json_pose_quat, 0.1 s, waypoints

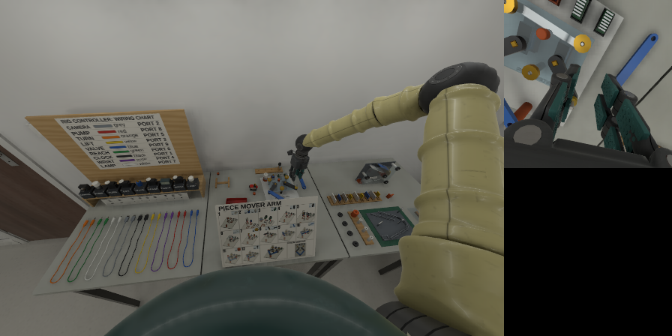R 768 -319 115, 1 0 -100, 27 -96 0, 32. Base. Head -5 45. Camera 132 -8 836, 70 -6 -71, -9 -100 0
{"arm": {"position": [0.768, -0.319, 0.115], "rotation": [0.000, -0.990, -0.139, -0.004], "gripper": 0.032}, "base": [0.000, 0.000, 0.000], "head": [-0.089, 0.785]}

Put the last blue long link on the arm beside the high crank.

{"arm": {"position": [0.788, -0.344, 0.109], "rotation": [0.001, -0.995, -0.097, 0.000]}, "head": [-0.089, 0.779]}
